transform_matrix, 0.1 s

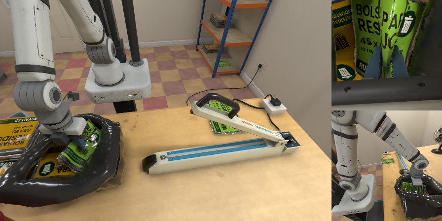R 502 -54 138, -1 0 -100, 19 98 -1, 13. Camera 813 194 605, -66 11 -74, 15 99 0
matrix: -0.982 0.187 -0.010 0.502 0.187 0.982 -0.004 -0.054 0.009 -0.006 -1.000 0.138; gripper: 0.013

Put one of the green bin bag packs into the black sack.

matrix: -0.981 0.191 -0.008 0.502 0.191 0.981 -0.004 -0.054 0.007 -0.006 -1.000 0.129; gripper: 0.029
